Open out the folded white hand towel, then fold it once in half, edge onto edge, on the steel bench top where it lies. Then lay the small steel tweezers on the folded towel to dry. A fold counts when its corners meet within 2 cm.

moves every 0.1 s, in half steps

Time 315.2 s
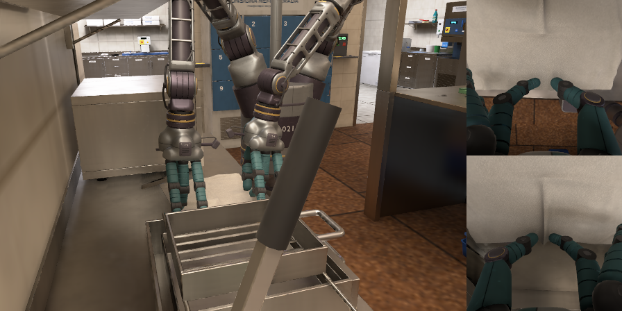C518 R455623518492600499532501405025t500470732i537664707m500523734r463664706e465445584 L513622538480598494468499595024t500531732i537336707m500478734r463336707e599463592

Rt500505500m500496500 Lt500495500
Rt500505500m500496500 Lt500495500m500505500
Rt500505500m500496500 Lt500495500m500505500
Rt500505500m500496500 Lt500495500m500505500
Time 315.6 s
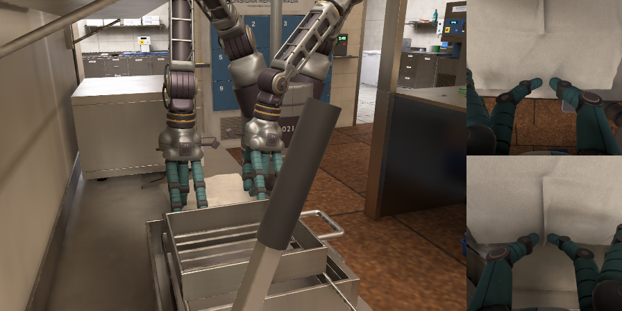C518 R455623518491600498533501405017t500474732i537664707m500519734r463664706e465445584 L513622538480598494468499595015t500527732i537336707m500484734r463336707e599463592

Rt500505500m500495500 Lt500495500m500505500
Rt500505500m500495500 Lt500495500m500505500
Rt500505500m500495500 Lt500495500m500505500
Rt500505500m500495500 Lt500495500m500505500
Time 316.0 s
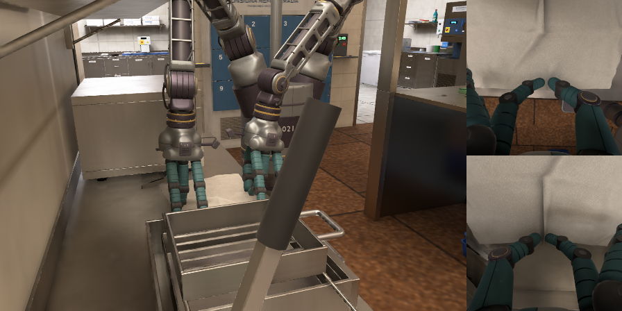C518 R455623518491600498533501405008t500478732i537664707m500513734r463664706e465445584 L513622538480598494468499595005t500523732i537336707m500490735r463336707e599463592

Rt500505500m500495500 Lt500495500m500505500
Rt500505500m500495500 Lt500494500
R502504498t500505500m500495500
Rt500505500m500495500 Lt500494500
Rt500506499 Lt500494500
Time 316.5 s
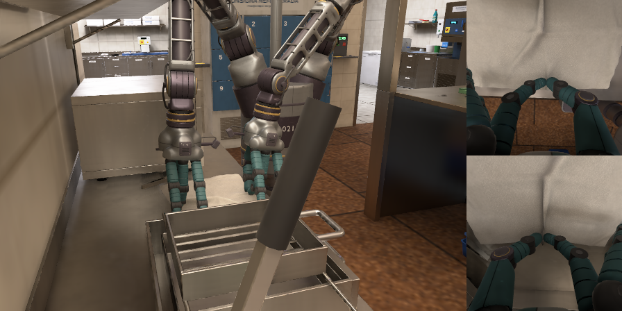C518 R455623518492600498533501405000t500480733i537664707m500509736r463664706e465445584 L513622538480598494468499595000t500519733i537336707m500493735r463336707e599463593

Rt500505498m500493497r500499501 Lt500493499
R502506500t500513495i500495504m500482492r500495505 L504508499t500493499
Rt500519492i500490508m500472486r500491507 Lt500493499
Rt500521491i500490508m500470484r500490508 Lt500493499
Ri500490508m500470484r500490508 Lt500493499
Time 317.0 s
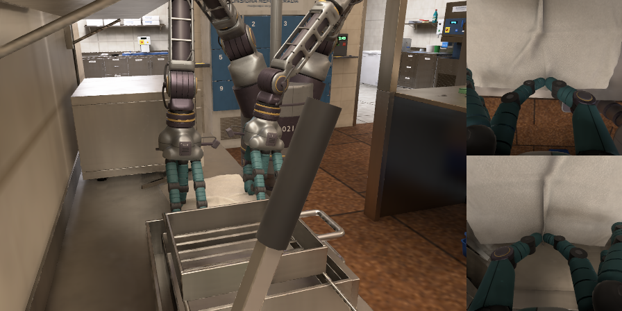C518 R455623518492600498532501405000t500481733i537656713m500508735r463656713e465445584 L513622538480598494468499595000t500516733i537336707m500492736r463336707e599463593

Ri500490507r500490507 Lt500492499
Ri500489507r500489507 Lt500496498
Ri500489507r500489507 Lt500490496i500504504m500515494r500503503
Ri500489507r500489507 Lt500484492i500510508m500525488r500508507
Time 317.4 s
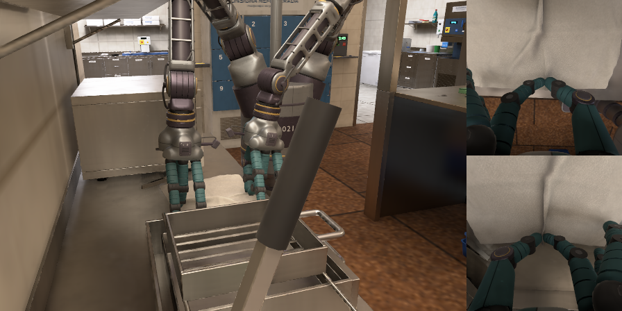C518 R455623518492600498532501405000t500481733i537643722m500508735r463643722e465445584 L513622538480598494468499595000t500515733i537336707m500491736r463336707e599463593

Ri500489506r500489506 Lt500479490i500510508m500532483r500510508
Ri500489506r500489506 Li500510508r500511509
Ri500490505r500489506 Li500510507r500510508
Ri500491504r500491505 Li500510507r500510507
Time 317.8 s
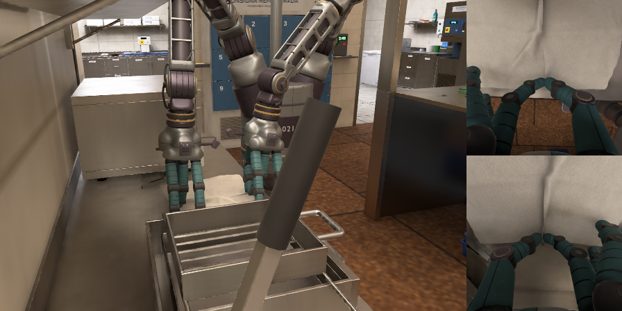C518 R455623518492600498532501405000t500481733i537630729m500508735r463630729e465445584 L513622538480598494468499595000t500514732i537349717m500492735r463348717e599463593

Li500511507r500511507
Li500511507
Li500511506r500509506
Li500511506r500510506
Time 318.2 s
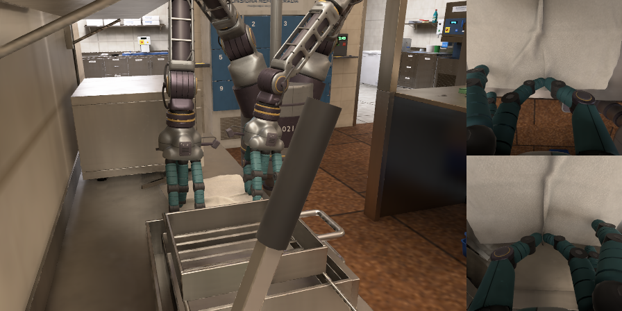C518 R455623518492600498532501405000t500481733i537624732m500508735r463625732e465445584 L513622538480598494468499595000t500514732i537363726m500492735r463360725e599463593

Li500510505
Li500509504r500503501
Li500507503r500502501
Lr500502501
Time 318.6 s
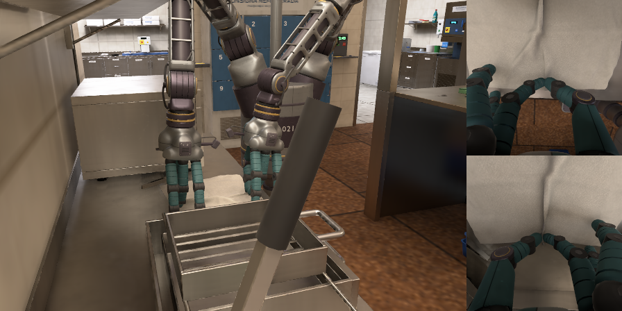C518 R455623518492600498532501405000t500481733i537624732m500508735r463625732e465445584 L513622538480598494468499595000t500514732i537374731m500492735r463368729e598463593

Lr500504502
Lr500503501
hold
Lr500502500
Lr500503501
Lr500504501
Lr500503501
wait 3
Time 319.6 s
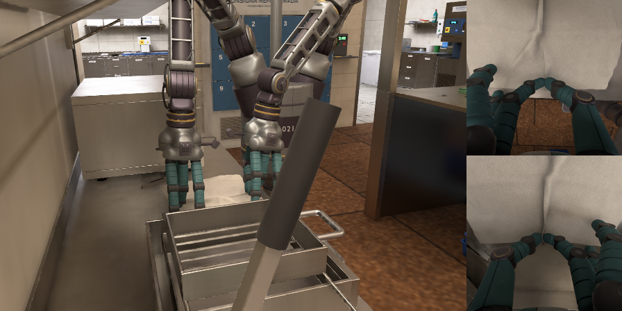C518 R455623518492600498532501405000t500481733i537624732m500508735r463625732e465445584 L513622538480598494468500595000t500514732i537376732m500492735r463375732e598463593

hold
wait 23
R502500502494500499500 L506496497502502500500m500530484
R502496502490500497500 L505486495504502501500t500484493i500490495m500523488r500493496
R501490504490500497500 L503486496t500497497i500474486m500505495r500475486
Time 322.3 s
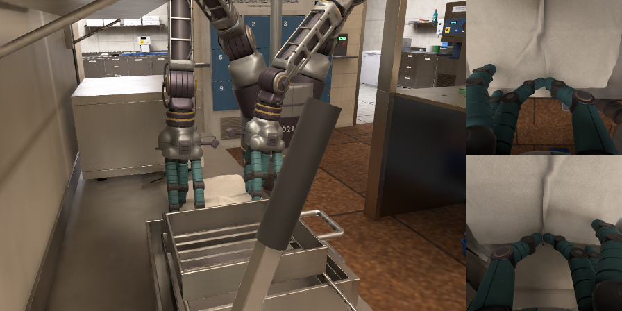C518 R455622517493600494532497405000t500481733i537624732m500508735r463624732e465443585 L514621537480598496468497595000t500514732i537371730m500492735r463372730e600464592

R501488506490500497500 L502490498t500510500i500473484m500488499r500470482
R501488504 L502494498t500516500i500479486m500481500r500476485
Lt500518500i500482486m500479500r500484488
L504496498t500517500m500482500r500489491
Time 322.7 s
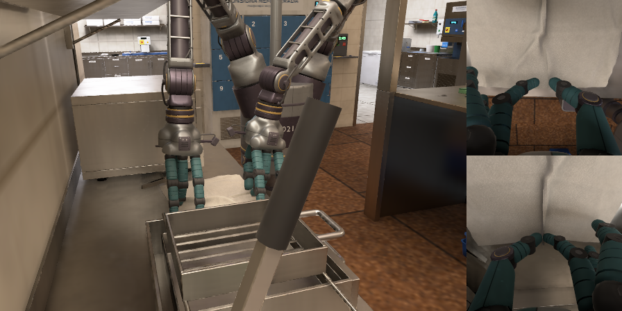C518 R455621517494599491532493406000t500481733i537624732m500508735r463624732e464441587 L514620536480598496469497595028t500529732i537340711m500473734r463341711e601464592

L504498498m500490500
L504498498t500506500
L502498500
R501496504 L502496498
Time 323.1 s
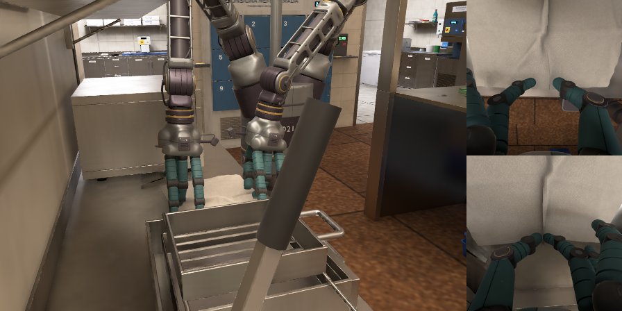C518 R455621517494599491532494406000t500481733i537624732m500508735r463624732e464441587 L514620535480598496469497595043t500537732i537336707m500466734r463336707e601465592

L502498498
L502508500e503520492
L502516502
L502514504
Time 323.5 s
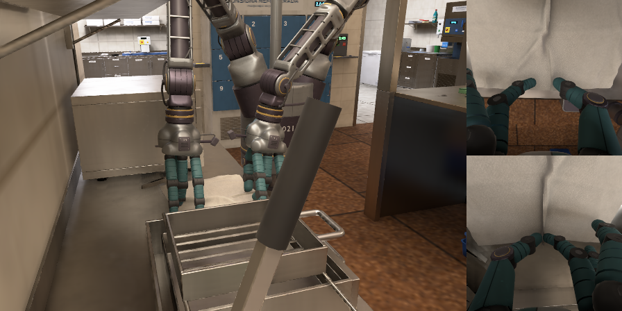C518 R455621517494599491532494406000t500481733i537624732m500508735r463624732e464441587 L514622534480598496469498595041t500537732i537336707m500468733r463336707e601467591

hold
Lm500498501
Lm500498501
Lm500497502
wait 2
Lt500501501m500496502
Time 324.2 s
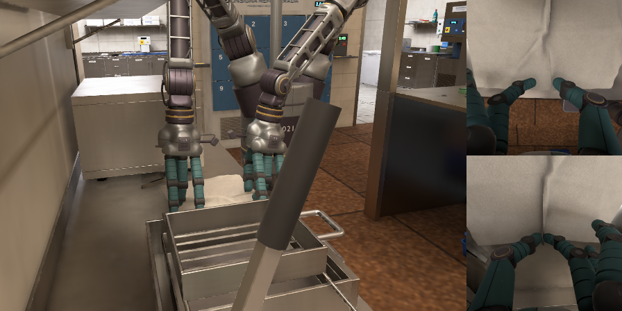C518 R455621518494599491532494406000t500481733i537624732m500508735r463624732e464441587 L514622534480598495468498595041t500537732i537336707m500467734r463336707e601466591

Lt500497500m500501501
Lt500496500m500503501
Lt500495500
Lt500495500m500504500
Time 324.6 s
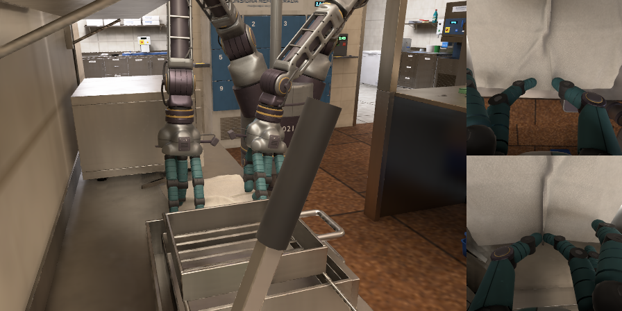C518 R455621517494599491532494406000t500481733i537624732m500508735r463624732e464441587 L514622534480598495468498595036t500533732i537336707m500469734r463336707e601466591

Lt500496500m500504500
Lt500496500
Lm500504500
Lt500497499m500505499r500501501
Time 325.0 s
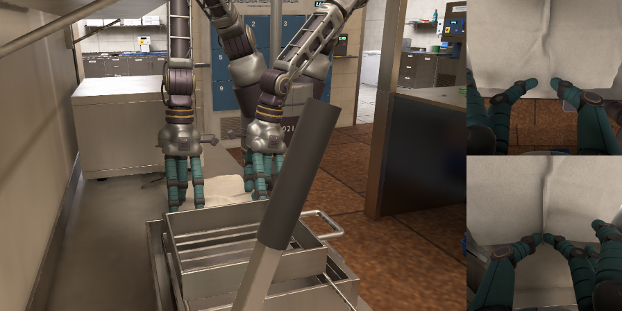C518 R455621518494599491532494406000t500481733i537624732m500508735r463624732e464441587 L514622534480598496469498595029t500530732i537336707m500472734r463336707e601466591

Lt500490497i500505504m500514496r500508507
L502504502t500485495i500510508m500520493r500510508
Lt500488496i500510508m500515494r500510508
Lt500505502i500501501m500490504r500500501
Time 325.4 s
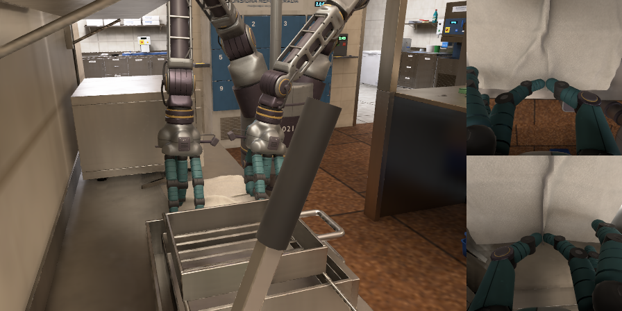C518 R455621517494599491532494406000t500481733i537624732m500508735r463624732e464441587 L514623534480598496469497595000t500518727i537345715m500490728r463346715e601467591

Lt500512505i500491493r500491492
L502498504t500514506r500490492
Lt500512505m500493503
L500496502t500510503m500495502
